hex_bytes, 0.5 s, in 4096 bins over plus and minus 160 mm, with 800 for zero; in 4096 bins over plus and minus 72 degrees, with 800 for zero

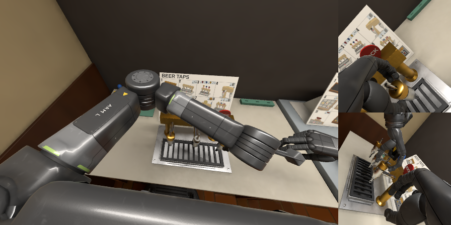R 409 404 129, -36 91 18, -82 -40 41, 26, tips 15 26 124, 24 67 126, 7 68 126, -10 40 66, -21 39 60. L 221 427 181, 0 100 0, -33 0 -95, 46, tips 15 -16 124, 23 -77 125, 7 -77 125, -10 -40 66, -21 -39 60. Base. Head 7 52. Camera 625, 0 80 60, 100 1 0

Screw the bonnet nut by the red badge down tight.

800800800800800800B9A800800800800800800800800800800800800800800800800800800800800800A117FF7BF80080083E80080083E801800800800800800800800800800800800
